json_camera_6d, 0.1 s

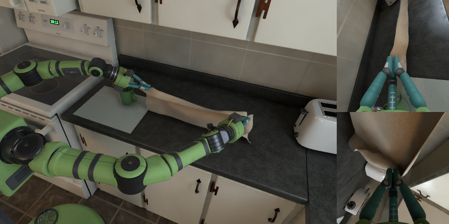R 304 30 876, 70 -29 66, -53 -83 20, 4. L -96 -112 1010, 87 32 38, -3 79 -61, 3. Camera 774, 2 -75 -66
{"right": {"position": [0.304, 0.030, 0.876], "rotation": [-0.486, 0.484, 0.728, -0.528, -0.826, 0.197], "gripper": 0.004}, "left": {"position": [-0.096, -0.112, 1.010], "rotation": [0.493, -0.517, -0.700, -0.029, 0.794, -0.607], "gripper": 0.003}}

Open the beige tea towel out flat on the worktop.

{"right": {"position": [0.316, -0.026, 0.882], "rotation": [-0.441, 0.458, 0.772, -0.524, -0.829, 0.193], "gripper": 0.000}, "left": {"position": [-0.084, -0.160, 1.020], "rotation": [0.324, -0.597, -0.734, -0.004, 0.775, -0.632], "gripper": 0.000}}
